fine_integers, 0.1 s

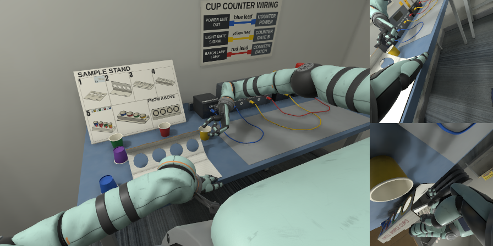R 537 -86 86, -10 98 -16, -87 -16 -47, 12, tips 13 22 104, 13 57 105, 5 36 63. L 329 31 -4, -11 -5 -99, -69 72 4, 25, tips 46 -87 62, 22 -120 81, 4 -129 85. Base. Camera 53 185 444, 80 -31 -51, -38 -93 -4
53660,-8647,8624,-15973,8470,8614,1182,1269,2222,10409,1324,5693,10492,525,3633,6283,32898,3134,-365,11258,-27992,126,2464,4647,-8741,6245,2216,-12030,8123,384,-12901,8549,0,0,0

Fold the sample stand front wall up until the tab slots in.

54288,-8400,8366,-14694,8758,8412,1203,1278,2194,10416,1317,5705,10491,592,3635,6245,32937,3280,-906,11313,-27776,-361,983,4672,-8775,6270,2214,-12033,8117,-139,-11898,9466,2,0,0
